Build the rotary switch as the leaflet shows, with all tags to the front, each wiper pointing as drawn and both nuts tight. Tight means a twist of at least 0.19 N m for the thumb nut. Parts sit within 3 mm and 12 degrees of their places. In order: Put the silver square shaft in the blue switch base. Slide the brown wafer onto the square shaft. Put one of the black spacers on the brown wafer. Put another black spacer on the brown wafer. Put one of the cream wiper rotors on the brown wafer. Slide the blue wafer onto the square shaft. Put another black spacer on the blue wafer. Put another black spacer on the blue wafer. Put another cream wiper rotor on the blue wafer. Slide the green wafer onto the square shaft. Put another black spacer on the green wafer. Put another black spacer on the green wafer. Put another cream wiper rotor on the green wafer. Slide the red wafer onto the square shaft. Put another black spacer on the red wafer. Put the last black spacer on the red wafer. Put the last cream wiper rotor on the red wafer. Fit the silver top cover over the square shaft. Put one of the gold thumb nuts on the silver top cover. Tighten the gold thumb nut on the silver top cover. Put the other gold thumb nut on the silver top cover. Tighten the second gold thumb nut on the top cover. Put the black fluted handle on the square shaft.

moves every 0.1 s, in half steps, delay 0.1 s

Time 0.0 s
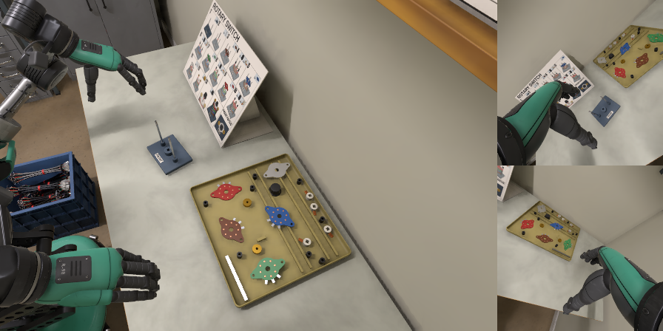C555 R451632284500600500596500528096t515488623i521606624m504606625r487607622l472604602e374625227 L426631393500600500404500471096t515512623i521394624m504394625r487393622l472396602e361642430

hold
B503500502
B509499506
R501500501 L501500501 B518498511
B524498515
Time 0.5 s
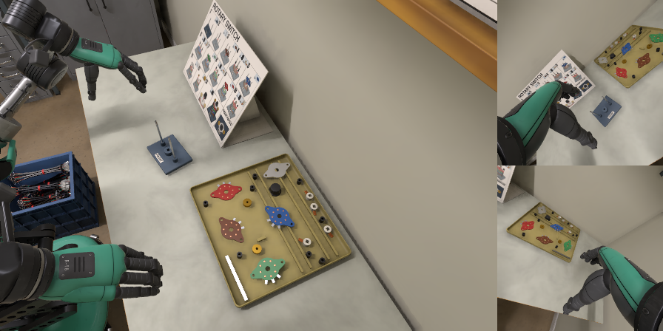C555 R453631286500600500596500529096t515488623i521606624m504606625r487607622l472604602e376625228 L426630395500600500404500470096t515512623i521394624m504394625r487393622l472396602e362642431

B526498516
B524498515
B519498512
B510499507
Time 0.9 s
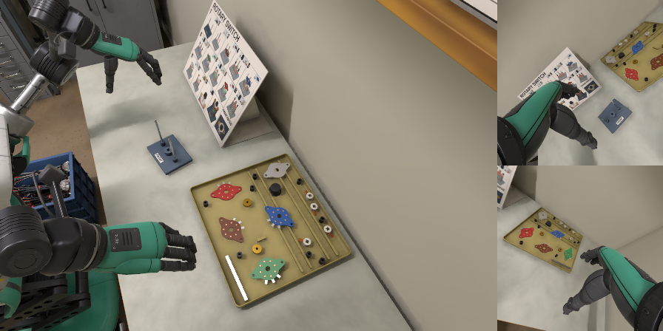C555 R466632295500600500594500534096t515488623i521606624m504606625r487607622l472604602e390625233 L434631403500600500406500466096t515512623i521394624m504394625r487393622l472396602e367642435

hold
B501500501
B503500501
B504500502
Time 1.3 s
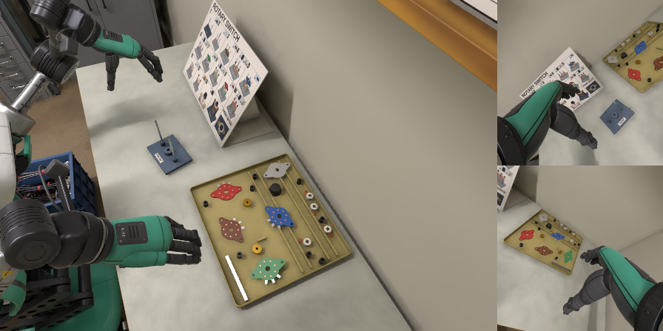C555 R467631297500600500594500534096t515488623i521606624m504606625r487607622l472604602e393625235 L434630404500600500406500465096t515512623i521394624m504394625r487393622l472396602e368642437

B504499502
B504499503
B505499503
B506500504
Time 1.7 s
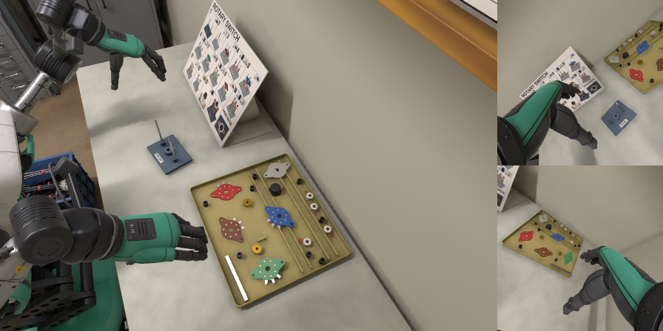C555 R469632298500600500594500535096t515488623i521606624m504606625r487607622l472604602e395625235 L436630405500600500406500465096t515512623i521394624m504394625r487393622l472396602e369642437

B508500505
B508499505
B509499505
B509499506
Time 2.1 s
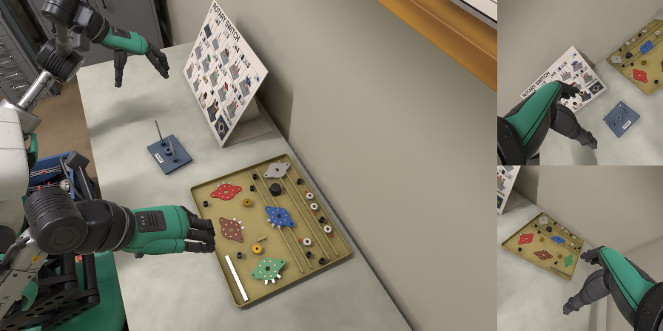C555 R473632301500600500593500536096t515488623i521606624m504606625r487607622l472604602e399625237 L438631408500600500407500464096t515512623i521394624m504394625r487393622l472396602e370642439

B510499506
B510499507
B511499507
B511499507
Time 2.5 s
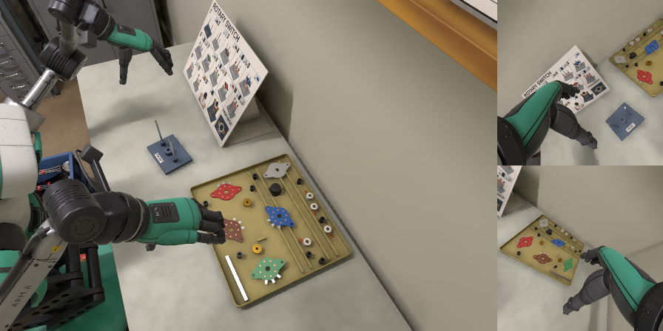C555 R477632305500600500592500538096t515488623i521606624m504606625r487607622l472604602e405625240 L440630411500600500408500462096t515512623i521394624m504394625r487393622l472396602e372642441

B511499507
B511499507
B511499507
B511499507
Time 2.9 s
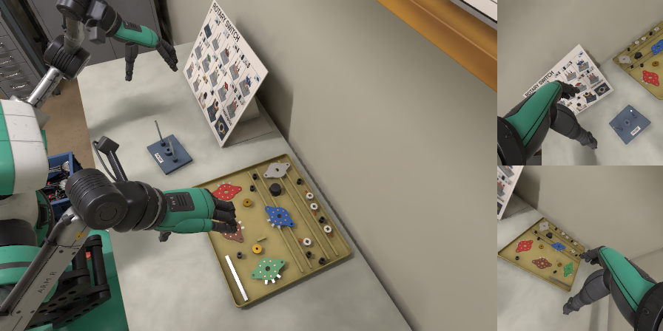C555 R482632310500600500592500540096t515488623i521606624m504606625r487607622l472604602e412625244 L443630415500600500408500460096t515512623i521394624m504394625r487393622l472396602e375642444

B511499507
B511499506
B511499506
B510499506
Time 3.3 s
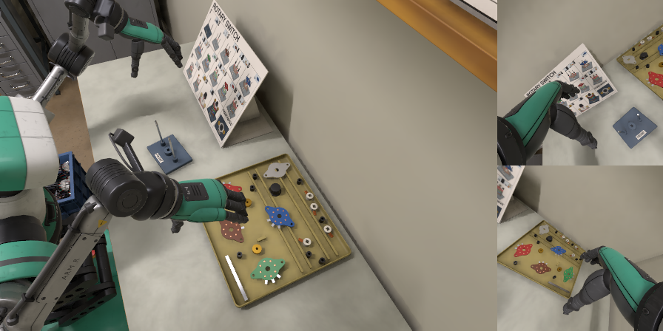C555 R487632314500600500591500542096t515488623i521606624m504606625r487607622l472604602e417625246 L446631418500600500409500458096t515512623i521394624m504394625r487393622l472396602e376642446

B510499506
B509499506
B509499506
B508499505
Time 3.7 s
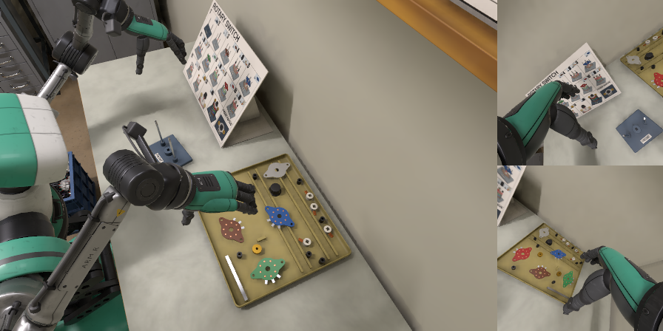C555 R491632318500600500590500543096t515488623i521606624m504606625r487607622l472604602e423625249 L448631422500600500410500456096t515512623i521394624m504394625r487393622l472396602e379642448

B507499504
B506499504
B505500503
B504500503
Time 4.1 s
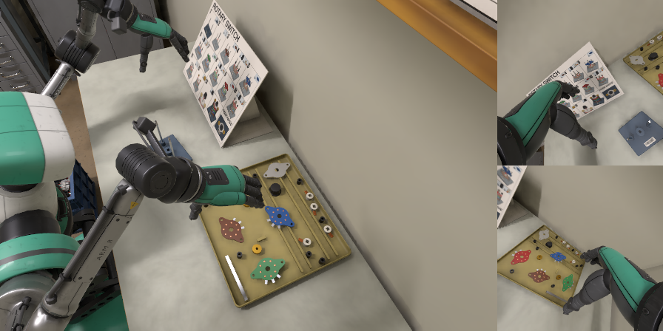C555 R493632321500600500590500544096t515488623i521606624m504606625r487607622l472604602e426625251 L449630424500600500410500455096t515512623i521394624m504394625r487393622l472396602e380642449

B503500502
B503499502
hold
hold
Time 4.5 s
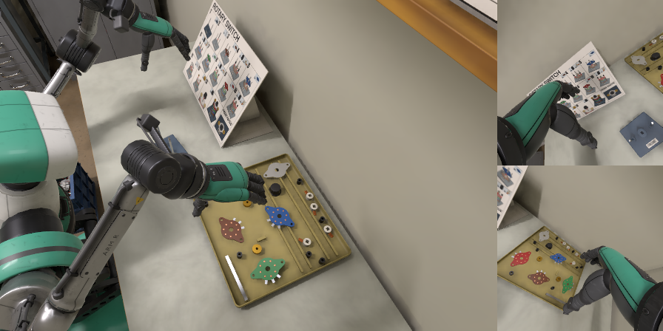C555 R495632322500600500589500545096t515488623i521606624m504606625r487607622l472604602e428625252 L450630425500600500411500455096t515512623i521394624m504394625r487393622l472396602e380642450

hold
hold
hold
hold
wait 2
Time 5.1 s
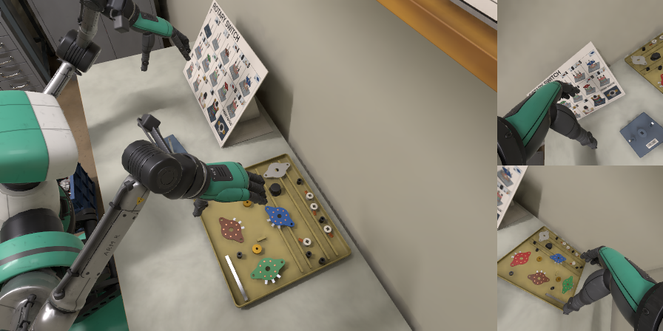C555 R495632322500600500589500545096t515488623i521606624m504606625r487607622l472604602e428625252 L450631425500600500411500455096t515512623i521394624m504394625r487393622l472396602e380642450

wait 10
L500500500m500501500r500501500
L500506506500496500500t500494501i500506501m500506500r500506500l500504502
L500514511500492497500t500489501i500511501m500512500r500512500l500509504e485502510
L500524520500488494500t500489501i500512501m500512500r500512500e472502518
L501532528500482494500t500488500i500512500m500512500r500512500e465504522
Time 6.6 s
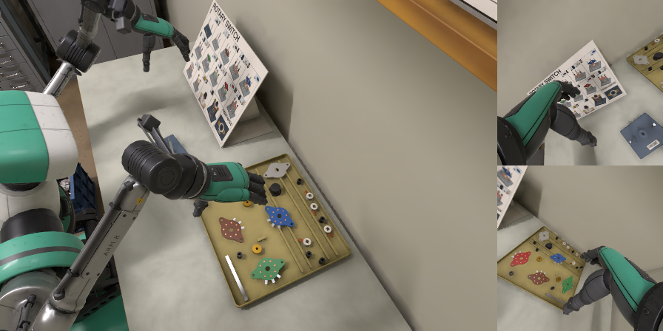C555 R495632322500600500589500545096t515488623i521606624m504606625r487607622l472604602e428625252 L450632426501600500412501453091t515506624i521401625m504400625r488399622l472400604e379643451

L502540535500478494500t500488500i500511500m500512500r500512500l501505503e461504524
L505546538500476492500t500488500i500511500m500512500r500512500l501510503e457502522
L507550539500476492500t500487500i500511500m500512500r500512500l501514503e464512521
L508548541500476492500t500489500i500512500m500512500r500512500l500516501
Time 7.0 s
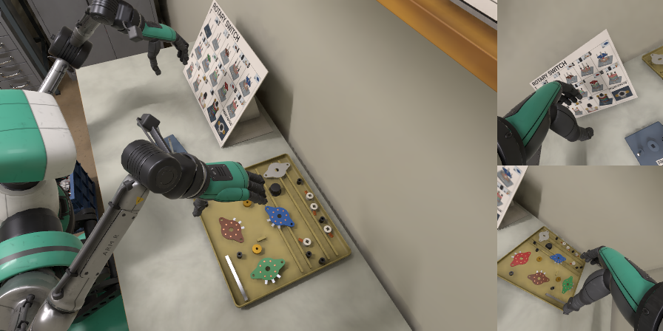C555 R495632322500600500589500545096t515488623i521606624m504606625r487607622l472604602e428625252 L451640433505600501420505440062t515492624i521415626m504415625r488415622l473408608e371643455

L507546539501476493500t500490500i500512500m500512500r500512500l500512500
L504546540501474493500t500491500i500512500m500512500r500512500l500511500
L501546540500474492500t500491500i500506500m500505500r500505500l500510500
L502546541500474492500t500491500i500506500m500505500r500505500l500505500
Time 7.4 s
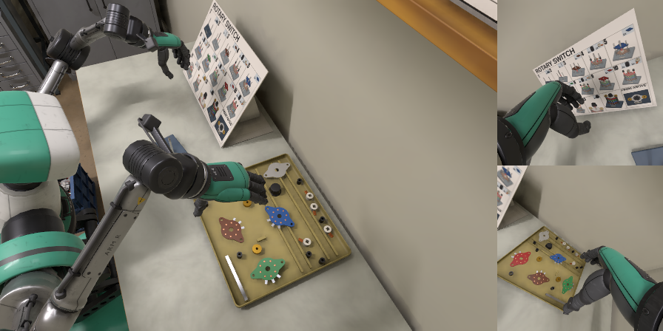C555 R495632322500600500589500545096t515488623i521606624m504606625r487607622l472604602e428625252 L453651442511599503434509425032t515478624i521431626m504432625r488431622l473427609e366649460

L504546540501476493500t500497499i500504499m500502499r500503500l500504500
L505544535501476493500t501485495i500512497m500507498
L505540532500478494500t500500499i500501500m500501500
L502536530500480494500t501489498i500505499m500502500
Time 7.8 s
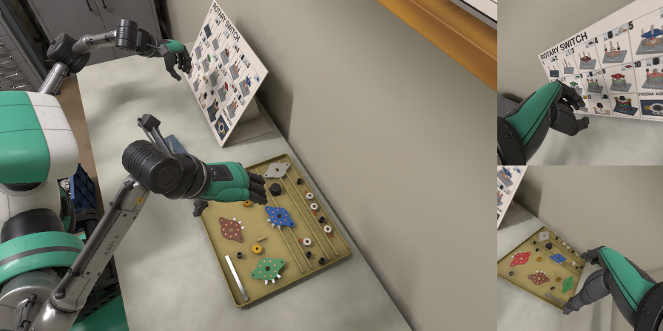C555 R495632322500600500589500545096t515488623i521606624m504606625r487607622l472604602e428625252 L454660449516599505447513416019t515470623i521438625m504435625r488435622l473432609e364653462

L501526523500486494500t499507502i500495501m500499501e490506504
L502518516500492497500t500500501i500501500m500501500
L502508507500496500500t499506502i500496501m500499500
L501504501500498500500m500499500
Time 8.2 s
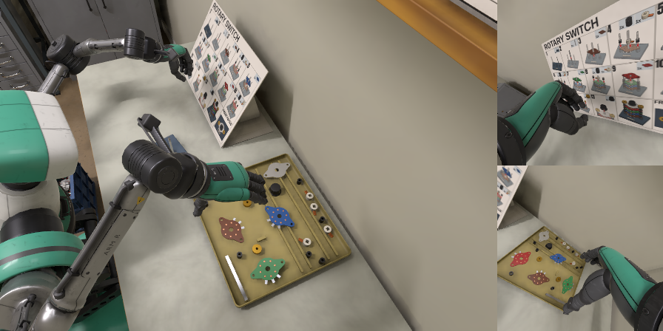C555 R495632322500600500589500545096t515488623i521606624m504606625r487607622l472604602e428625252 L454666455518598506457514411016t515468623i521438625m504436625r488435622l473433609e363655463

hold
hold
L497498500
hold
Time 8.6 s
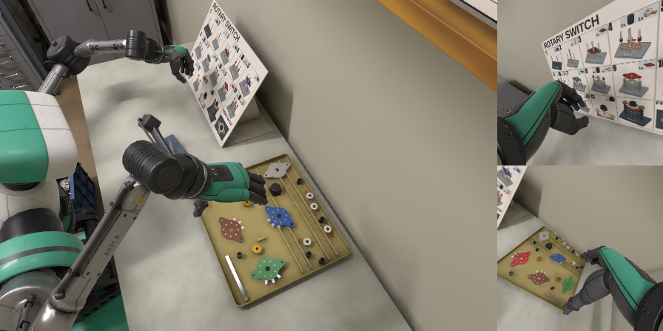C555 R495632322500600500589500545096t515488623i521606624m504606625r487607622l472604602e428625252 L455666455518598507457514411020t515470624i521436625m504435625r488435622l473433609e363655463

R500500500t500502501i500498501m500497500r500497500l500498501
R501506499t500508501i500492501m500492500r500492500l500494503 L497502497501504499500
R501514496499500499500t500511501i500489501m500488500r500488500l500492504 L496506496503508494500
R500522494496500499500t500512500i500487500m500488500r500488500 L493508493503516491500
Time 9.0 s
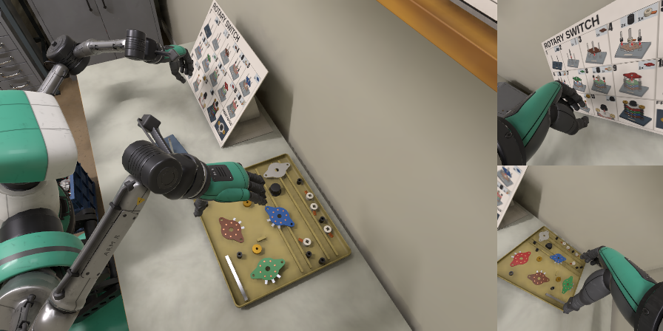C555 R495632322500600500589500545096t515491624i521603625m504603625r488603622l472602604e428625252 L454666455519598507457514411020t515470624i521436625m504435625r488435622l473433609e362656463

R498528493494502497500t500512500i500489500m500488500r500488500l501496502 L488510492504520490500
R498536493494502497500t500512500i500488500m500488500r500488500l501493503 L486512492507524487500
R500540492493502496500t500512500i500489500m500488500r500488500l501488503 L486516492507528484500
R500542492493500496500t500511500i500495500m500498500r500495500 L486516492505530483500
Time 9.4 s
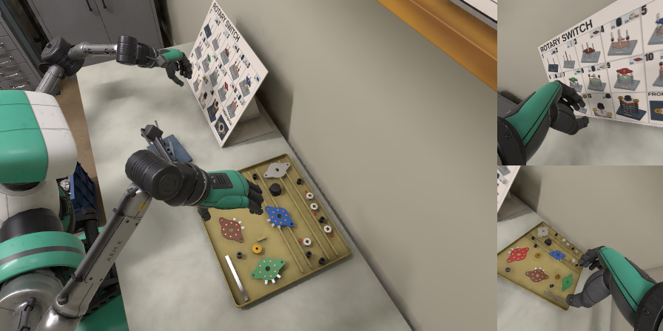C555 R495638321501600497590500544067t515506624i521587626m504588625r488588622l472595607e428627249 L453669453527596507446521418020t515470624i521436625m504435625r488435622l473433609e355659465

R498544493493500496500t500501500m500499500l500498500 L484518490507530484500
R497544492493502496500t500501500i500498500m500499500r500498500l499497500 L483518489507530484500
R498544490493502496500t501515498i500490499m500493499r500498500 L484518488507530484500
R498544490494500497500t500501500i500498500m500498500l500498500 L484518490505530483500
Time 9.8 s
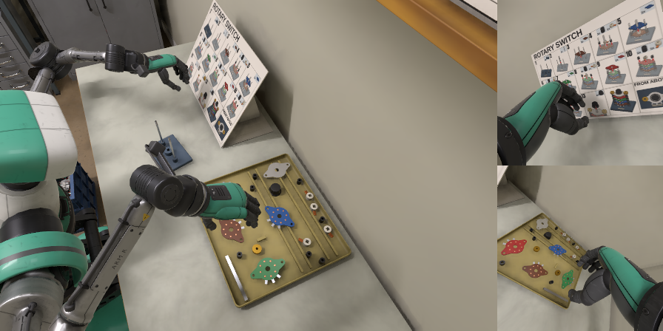C555 R495648319504600491590500543054t515513624i521581625m504583625r488582622l473586609e428631246 L450672451539592505433532433020t515470624i521436625m504435625r488435622l473433609e341665467

R500544492493500499500t500506500i500497500m500497500l500498500 L484518490505530483500
R501544490491502497500t499492501i500504501m500501501 L484518490507530484500
R501546490493502496500i500502500l500499500 L484518490507530484500
R500546492493502496500t500495500 L486518489507530484500
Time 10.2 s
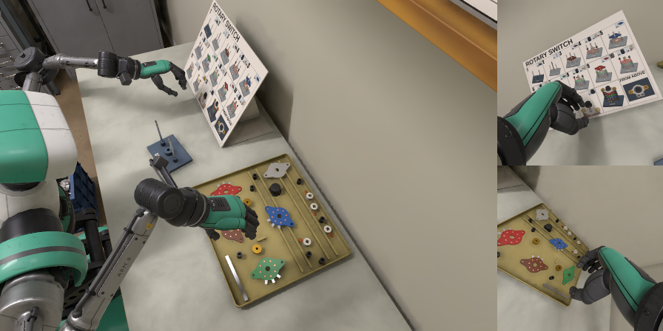C555 R495657317506599486590500543044t515519624i521577625m504579625r488580622l472582609e429635243 L448676449550587500425543450020t515470624i521436625m504435625r488435622l473433609e328669465

R500546492493500496500 L486518489505530483500
R501544490491500497500i500501500 L486518492505528483500
R501544490491502497500 L486518492507528484500
R501540490494502497500 L488516492505526486500
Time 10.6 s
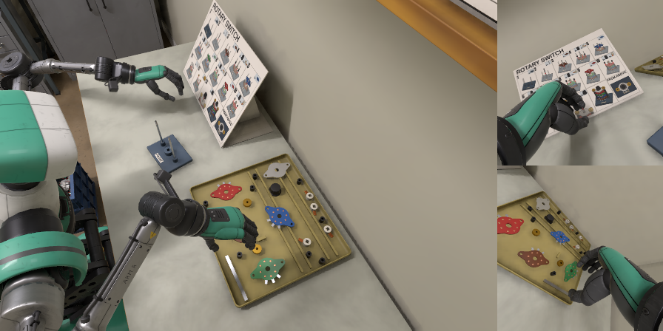C555 R496668314509598480591500542050t515514624i521579625m504580626r488580622l472582609e429640240 L445680446560580491422555471020t515470624i521436625m504435625r488435622l473433609e314672461

R501532493496500496500 L490514493504522487500
R501524496496500499500 L493510496503516491500
R501514499 L494508497503512494500
hold
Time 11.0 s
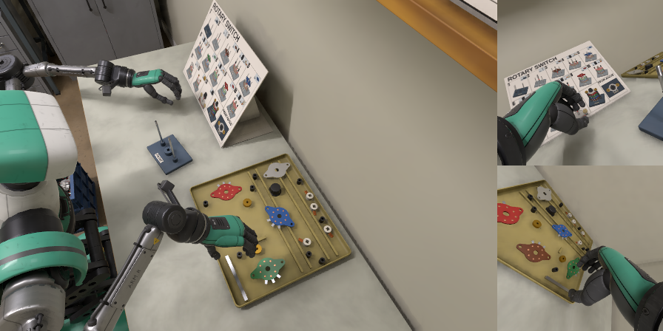C555 R496674313511597477591500542051t515514624i521579625m504580626r488580622l472582609e430643239 L443682444564576486423562483020t515470624i521436625m504435625r488435622l473433609e310672459

R500502500
R499500499
hold
hold
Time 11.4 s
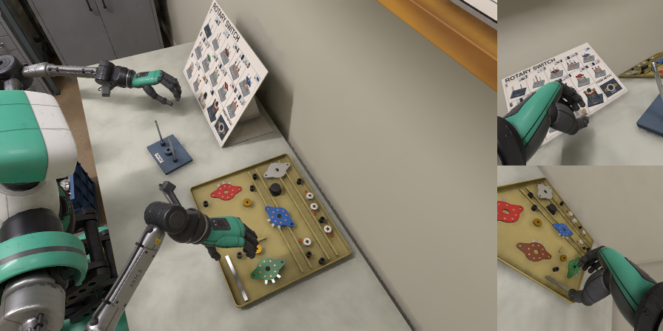C555 R496675313510597477591500541051t515514624i521579625m504580626r488580622l472582609e430643239 L443683444564575484424563486020t515470624i521436625m504435625r488435622l473433609e310672459

Rt500497501i499504501m500495498r500499500
Rt500489501i498513501m500479487r500485494l501493500
Rt500481500i496521499m501466467r501466477l504473492 L500500500
Rt500478498i495521497m502472458r502463458l507458471
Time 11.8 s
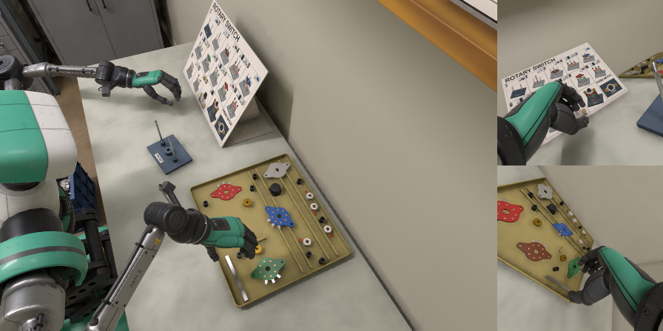C555 R496675313510597477591500541056t515504625i519592626m504558612r487564615l474572609e430643239 L443683444564575484424563486020t515470624i521436625m504435625r488435622l473433609e310672459

Rt500483497i496514497m502485466r503477455l505466456
Rt500491498m501497481r502492470l503484461
Rm500499491r500499488l501498480
hold
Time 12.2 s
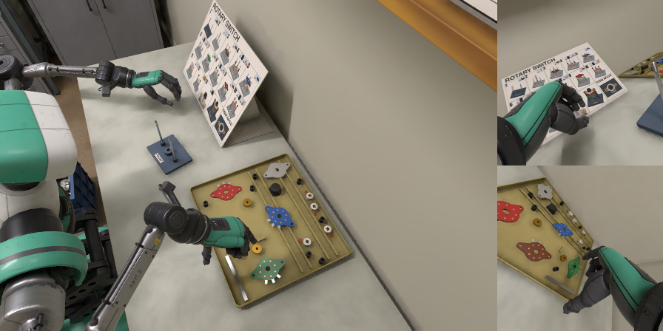C555 R496675313510597477591500541072t515488623i515606623m506544578r490540571l478538565e430643239 L443683444564575484423563486020t515470624i521436625m504435625r488435622l473433609e310672459

Rr500500498l501500498
Rr500500498
Rr500500498l500500498
Rr500500498
hold
Rl500501499
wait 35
R501502496504500501500t500511502i500488502
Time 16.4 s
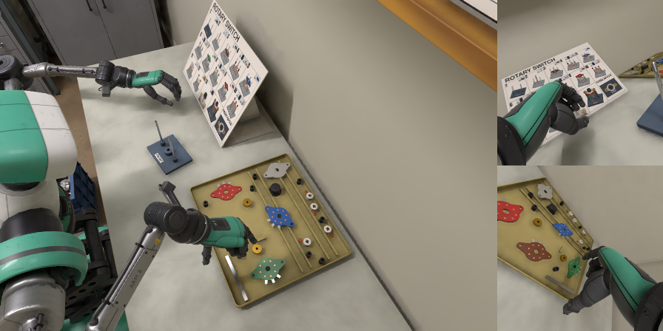C555 R496675313510597477591500541072t515488623i515606623m506544574r490540567l479539560e430643239 L443683444564575484423563486020t515470624i521436625m504435625r488435622l473433609e310672459

R504506490509500503500t500517502i500483502
R507510481516500507500t500516501i500483501
R509514476521500509500t500511500i500488500
R509520473526500514500t500510500i500488500
